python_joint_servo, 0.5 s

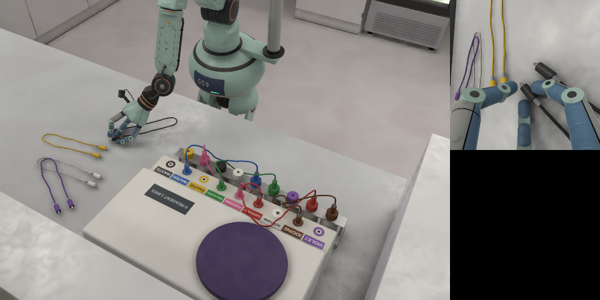R joints -7 37 114 -113 34 -30, 578 -60 19, 58 -45 -68, -54 41 -73, 23, tips 0 -20 147, 17 9 146, -17 8 146. Torso joints 298. Base. Camera 1342 798 1027, -62 -35 -70, -50 87 1
arm.servo_j([-0.115, 0.646, 1.987, -1.971, 0.601, -0.524])
arm.gripper.move(0.023)
arm.move_thumb(0.000, -0.020, 0.147)
arm.move_index(0.017, 0.009, 0.146)
arm.move_middle(-0.017, 0.008, 0.146)
torso.move(0.298)
base.move(0.000, 0.000, 0.000)

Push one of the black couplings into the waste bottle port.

arm.servo_j([-0.115, 0.644, 1.988, -1.968, 0.600, -0.528])
arm.gripper.move(0.025)
arm.move_index(0.018, 0.011, 0.147)
arm.move_middle(-0.017, 0.010, 0.147)
